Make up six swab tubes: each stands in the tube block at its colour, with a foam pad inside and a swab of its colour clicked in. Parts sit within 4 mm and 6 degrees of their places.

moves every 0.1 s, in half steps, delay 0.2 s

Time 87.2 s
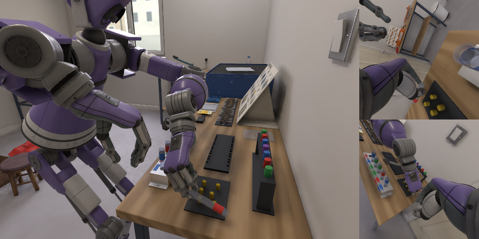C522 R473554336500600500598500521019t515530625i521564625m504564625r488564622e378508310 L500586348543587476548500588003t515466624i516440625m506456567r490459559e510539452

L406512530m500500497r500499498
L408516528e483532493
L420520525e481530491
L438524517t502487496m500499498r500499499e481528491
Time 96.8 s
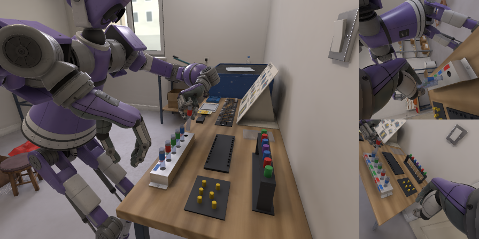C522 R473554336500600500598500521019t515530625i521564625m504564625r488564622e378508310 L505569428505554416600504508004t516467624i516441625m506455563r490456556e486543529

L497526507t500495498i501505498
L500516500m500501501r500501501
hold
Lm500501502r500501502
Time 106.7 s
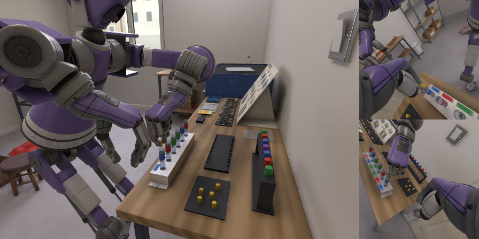C522 R473554336500600500598500521019t515530625i521564625m504564625r488564622e378508310 L486567375500600499575500567000t515463624i516442625m507455563r490458556e515523462

hold
L504500499
L505500497
L503502498
L500506500
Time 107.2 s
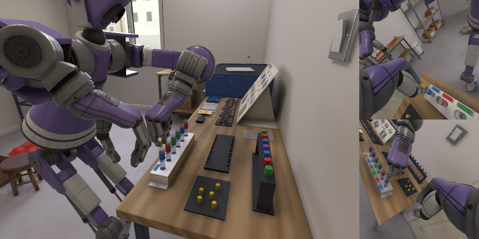C522 R473554336500600500598500521019t515530625i521564625m504564625r488564622e378508310 L486567375500600499575500567000t515463624i516442625m507455563r490458556e515523462

L500506500
L500506500
hold
L500504500
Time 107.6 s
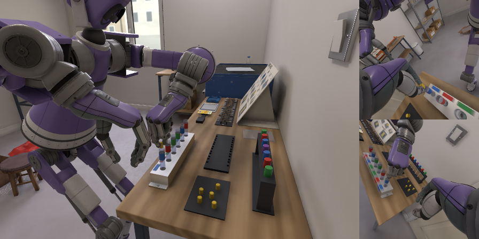C522 R473554336500600500598500521019t515530625i521564625m504564625r488564622e378508310 L486568375500600499575500567000t515463624i516442625m507455563r490458556e515524462

L500504500
L500504500
L500506500
L500508500
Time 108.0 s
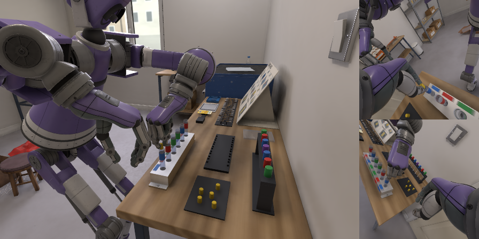C522 R473554336500600500598500521019t515530625i521564625m504564625r488564622e378508310 L486569375500600499575500567000t515463624i516442625m507455563r490458556e515524462

L500506500
hold
hold
hold
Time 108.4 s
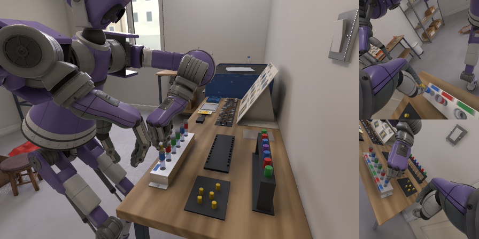C522 R473554336500600500598500521019t515530625i521564625m504564625r488564622e378508310 L486570375500600499575500567000t515463624i516442625m507455563r490458556e515525462

L500500500500498500500t501494498i501506498
L500500500500496500500t500501500i500501500
L501500502500494500500i500499500
L501500502500494500500t500501500i500498500
L500500500500494500500t500501500i500498500
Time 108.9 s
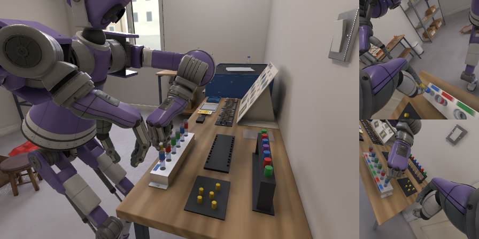C522 R473554336500600500598500521019t515530625i521564625m504564625r488564622e378508310 L486570375500600499573500568001t515464625i516442625m507455563r490458556e515525462

L500498497500494500500t500502500i499497500
L507486495t500505500i499496500m500502503r500501504
L519476489500500500500i499497500m500502505r500501505
L547490469500504500500m499501508r500501505
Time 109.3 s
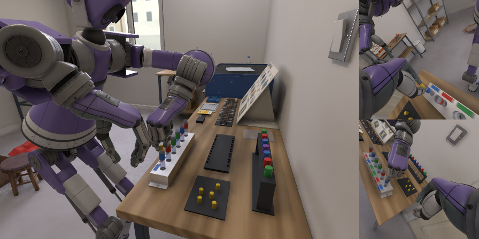C522 R473554336500600500598500521019t515530625i521564625m504564625r488564622e378508310 L487570375500600499570500571004t515466625i516439625m507455563r490458556e515524463

L576516451500506500500r500501505
L587536443500506500500m500500504r500501505e483514434
L584546446502504499500m500500502e477512428
L568554454502504499500m500500502e472516429
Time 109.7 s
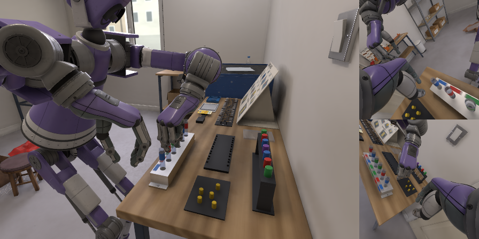C522 R473554336500600500598500520019t515530625i521564625m504564625r488564622e378508310 L499570367500600499572501569008t515470625i515436625m506457571r490460563e513526453

L552556466499504498500m500500502
L531546481
L511530492m500499502
L503516498
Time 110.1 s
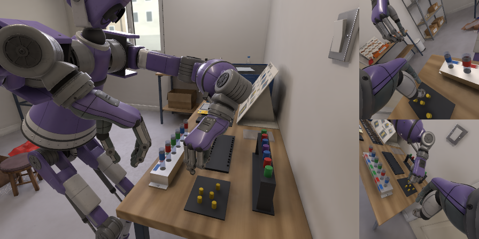C522 R473554336500600500598500521019t515530625i521564625m504564625r488564622e378508310 L512581358499600500574501567008t515470625i515436625m506457573r490460566e508530440

L502506499
hold
hold
L500514503502502499500
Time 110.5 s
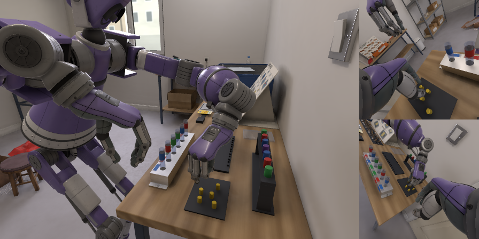C522 R473554336500600500598500521019t515530625i521564625m504564625r488564622e378508310 L513584358500600500574500567008t515470625i515436625m506456575r490460566e507531440

L500530503
L498538501
L500538500
L500532500
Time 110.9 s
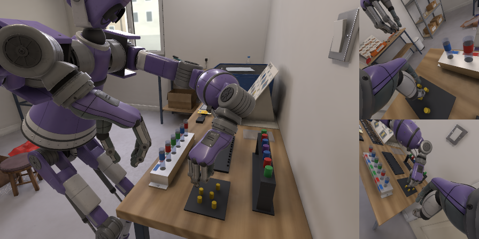C522 R473554336500600500598500521019t515530625i521564625m504564625r488564622e378508310 L513589358500600500575500566008t515470625i515436625m506456575r490460566e506533439

L498522501
L500510500
hold
hold
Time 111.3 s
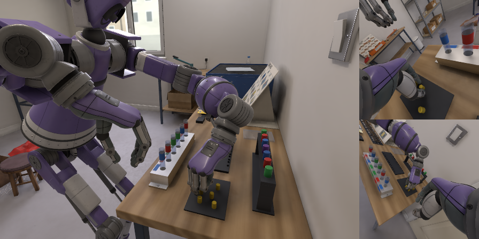C522 R473554336500600500598500521019t515530625i521564625m504564625r488564622e378508310 L513594358500600500575500566008t515470625i515436625m506456575r490460566e505536438

hold
L500500500500498500500t500495500i500505500
L500500500500496500500
L500500500500496500500t500495500i501505500
Lt500495500i501506500
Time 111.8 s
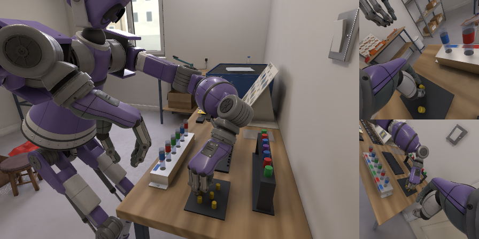C522 R473554336500600500598500521019t515530625i521564625m504564625r488564622e378508310 L513594358500600500574500567003t515467625i515440626m506456575r490460566e505536439

Lt500495500
L498498501t500497499i500503499
L498486501t501493497i501507497m500500498r500500499
L498472501t502489495i502511495m500500497r500500497
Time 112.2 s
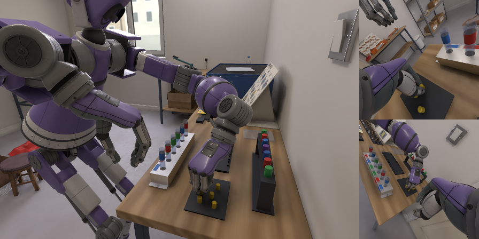C522 R473554336500600500598500521019t515530625i521564625m504564625r488564622e378508310 L513594358500600500573500568000t515464625i516442626m506456575r490460566e506536439

L496450508t501488496i502511496e517472517
L487432519t501488496i502511496m500500497r500500497e526462533
L473424534500502500500t501487496i502512496m500500497r500500497
L460426548m500500497
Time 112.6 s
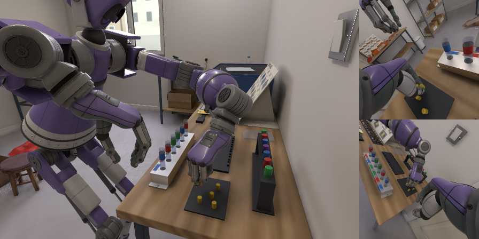C522 R473554336500600500598500521019t515530625i521564625m504564625r488564622e378508310 L511583360501600500573499568000t515463624i516443625m506456571r490460563e509531444

L451436559m500500497r500500497
L446446565m500500497r500499497
L442454570501502502500e517476573
L442464567m500500497r500499498e512480565
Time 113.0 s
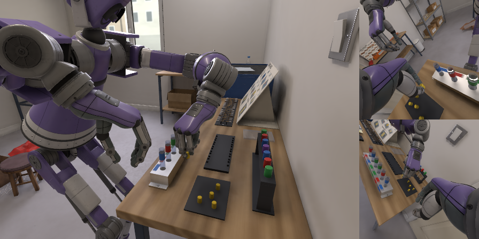C522 R473554336500600500598500521019t515530625i521564625m504564625r488564622e378508310 L501569372501600500574499568000t515463624i516443625m507456568r490460559e515525459

L448478561e507488559
L460494548m500500497r500499498e502498545
L478510528e500506524
L493518507e500508510
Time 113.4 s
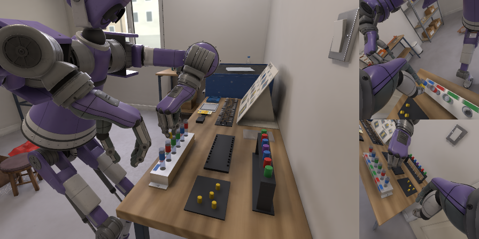C522 R473554336500600500598500521019t515530625i521564625m504564625r488564622e378508310 L490564385501600500574499567000t515463624i516443625m507456565r490458557e516522472

L500514500
hold
hold
hold
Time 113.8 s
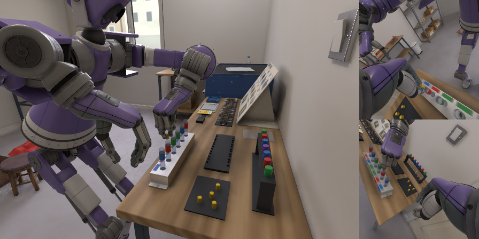C522 R473554336500600500598500521019t515530625i521564625m504564625r488564622e378508310 L489567386501600500574499567000t515463624i516443625m507456563r490458556e516523473

hold
L502500499
L502502499
L502506499
L500508500
L500508500
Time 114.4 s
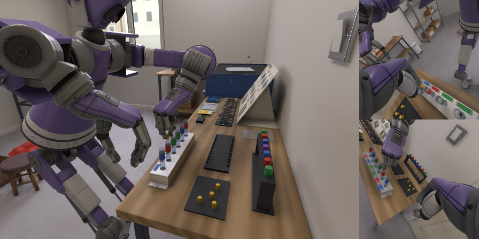C522 R473554336500600500598500521019t515530625i521564625m504564625r488564622e378508310 L490567386500600500574499567000t515463624i516443625m507456563r490458556e516523473

hold
L501504502
L500504500
L500506500
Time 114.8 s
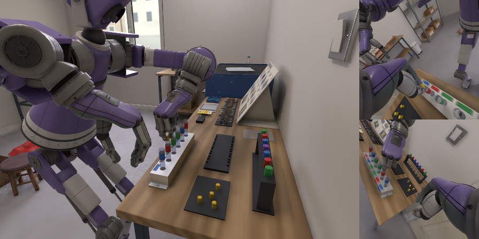C522 R473554336500600500598500521019t515530625i521564625m504564625r488564622e378508310 L490568386501600500574499567000t515463624i516443625m507456563r490458556e516524473

L500506500
L501508502
hold
L500504500
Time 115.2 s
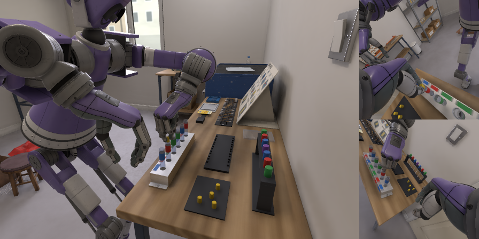C522 R473554336500600500598500521019t515530625i521564625m504564625r488564622e378508310 L490570386501600500574499567000t515463624i516443625m507456563r490458556e516525473

hold
hold
hold
L500500500500498500500t501494498i501507498
L500500500500496500500t500501500i500501500
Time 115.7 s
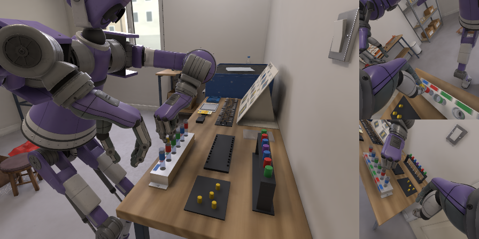C522 R473554336500600500598500521019t515530625i521564625m504564625r488564622e378508310 L490570386501600500574499567000t515463624i516443625m507456563r490458556e516525473

L500500500500496500500i500499500
L500500500500494500500t500501500i500498500
L500500500500494500500t500501500i500498500
L502498499500494500500t500502500i500497500
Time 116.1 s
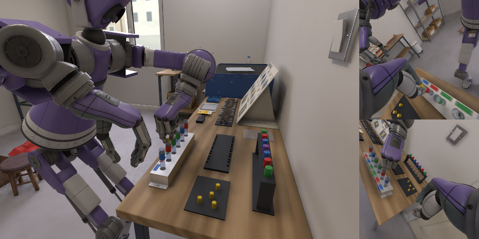C522 R473554336500600500598500521019t515530625i521564625m504564625r488564622e378508310 L490570386500600501572499569001t515465624i516441626m507456563r490458556e516525474

L507486495t500505500i499496500m500500502r500501504
L516476488500498500500t500504500m500501507r500501505
L546484468500496500500r500500506
L574502448498494501500m500500503r500501506
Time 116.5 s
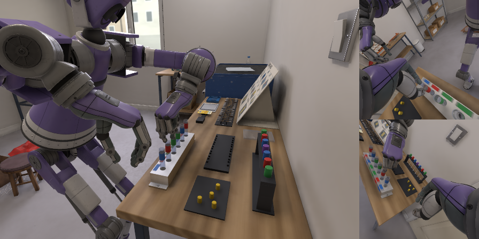C522 R473554336500600500598500521019t515530625i521564625m504564625r488564622e378508310 L492568385501600501570499572007t515469624i516437626m507456566r490459559e516524473

L587520439500494500500m500500502r500501505e494506443
L586530442500492500500m500500502e491510435
L583536444499492498500e487512433
L580542446499492498500m499500502e482514429
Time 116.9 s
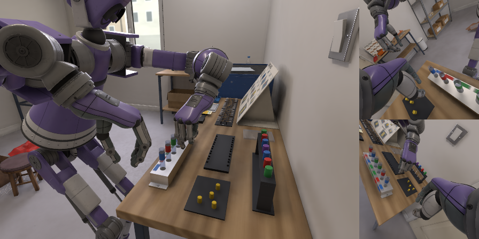C522 R473554336500600500598500520019t515530625i521564625m504564625r488564622e378508310 L508570373499600501566500575008t515470624i515436626m507457571r490460565e515525461

L568546454499494498500m499500502
L553548465499494498500m500500502
L532540480m500500502
L515528490
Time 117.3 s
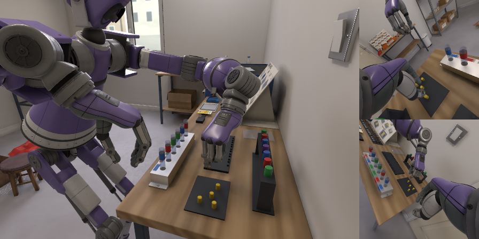C522 R473554336500600500598500520019t515530625i521564625m504564625r488564622e378508310 L523580364499600500563501578008t515470624i515436626m506457573r490460566e511529447

L505514497
hold
L500500500
hold
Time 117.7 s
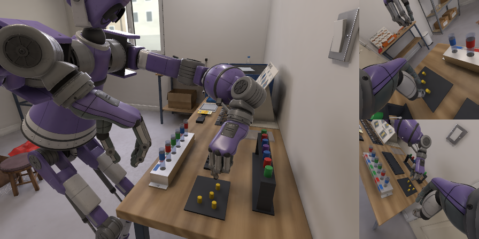C522 R473554336500600500598500521019t515530625i521564625m504564625r488564622e378508310 L525584363500600500562500578008t515470624i515436626m506457574r490460566e509530444

L500504500
L498516501500498500500
L497528500
L498538501
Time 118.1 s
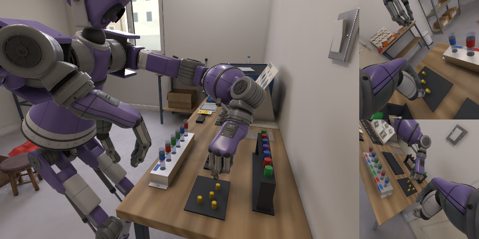C522 R473554336500600500598500521019t515530625i521564625m504564625r488564622e378508310 L525585363500600500562500579008t515470624i515436626m506457574r490460566e509531444

L498542501
L500532500
L499520498
hold
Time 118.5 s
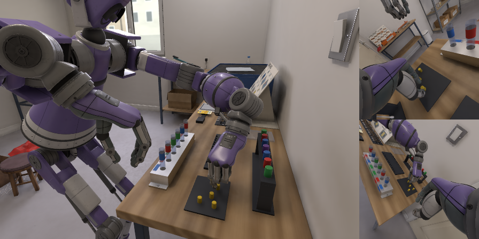C522 R473554336500600500598500521019t515530625i521564625m504564625r488564622e378508310 L525593363500600500562500579008t515470624i515436626m506457574r490460566e508535443

L500502500
hold
hold
L500500500502498499500t500498500i500504500
L500498500502496499500t500495500i500507500
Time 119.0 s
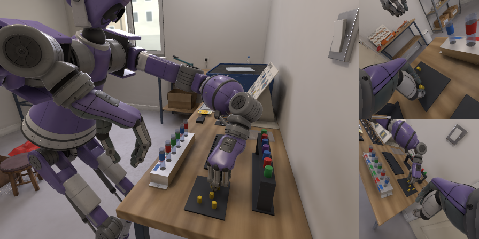C522 R473554336500600500598500521019t515530625i521564625m504564625r488564622e378508310 L525594363500600500562500579008t515470624i515436626m506457574r490460566e507536443

L500498500500496500500i501507500
Lt500496500i501507499
Lt500500499
L500498500t501495498i501507497m500500499
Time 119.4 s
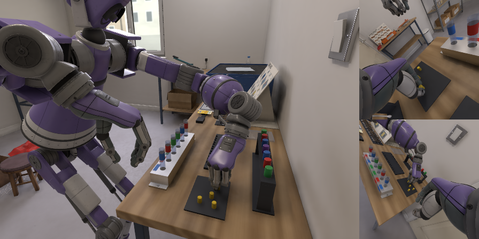C522 R473554336500600500598500521019t515530625i521564625m504564625r488564622e378508310 L525594363500600500560500580001t515466625i516442626m506457574r490460566e508536444

L500484500t501489496i501510496m500500497r500500497
L498466501500502500500t502485496i502512496e510478510
L488442514500506500500t502486496i502511496m500500497r500500497e520466528
L473424531500508500500m500500497r500500497
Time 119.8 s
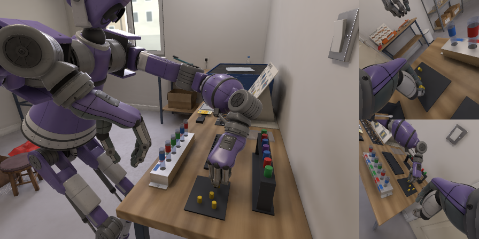C522 R473554336500600500598500521019t515530625i521564625m504564625r488564622e378508310 L524590363500600500560500580000t515466624i516444625m506457572r490460563e509534444

L456420548500510500500t502488496i502512495m500500497
L442432563500510500500m500500497r500500497
L437444571500512503500e520476584
L434452576500512503500i502512496m500500497r500499497
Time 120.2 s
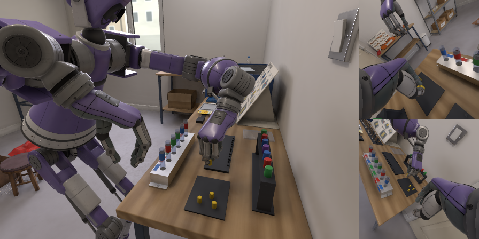C522 R473554336500600500598500521019t515530625i521564625m504564625r488564622e378508310 L516574372501600500565499576000t515465624i516444625m506457568r490460560e514527459

L430462578501512502500
L429468579502512503500
L436478572502510503500m500500497r500499498
L445490561501508502500e496494554
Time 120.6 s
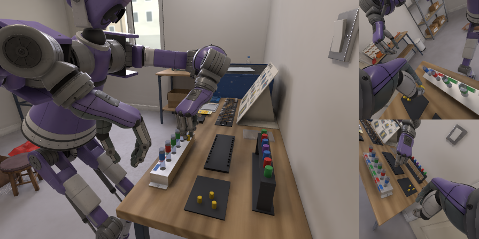C522 R473554336500600500598500521019t515530625i521564625m504564625r488564622e378508310 L501566389501600499572500570000t515465624i516444626m506456566r490459557e516523476

L467508536501506502500e496500530
L488518514m500499499r499499500e498508514
L498516501
hold
